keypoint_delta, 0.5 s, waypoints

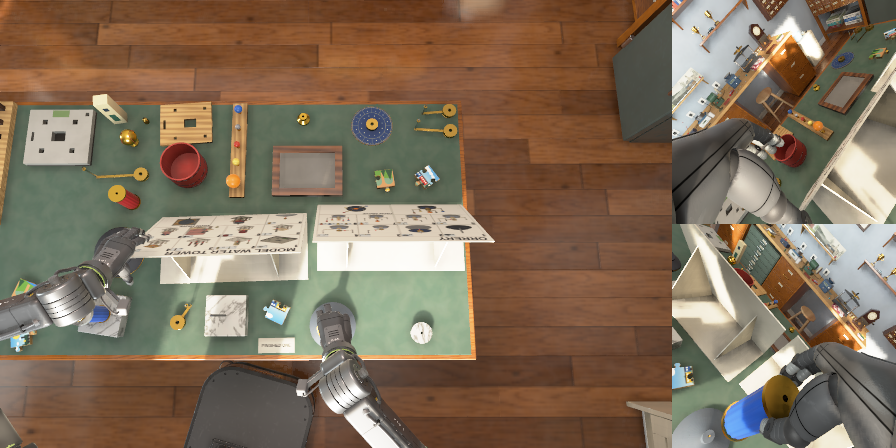R -20 1000 -26, 0 100 -1, -22 1 98, 34, tips 13 15 104, 20 63 105, 4 62 105, -9 35 47, -18 35 43. L -418 957 118, 0 100 0, -26 0 -97, 81, tips 13 10 103, 18 -89 104, 3 -90 105, -11 -90 102, -24 -88 86. Base. Camera 2115, 0 98 20, 100 0 0

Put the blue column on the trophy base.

R292474523510499522490499482t502524494i498488497m501487496r500500500l501499501 L499500500501500500501500500 B500500500
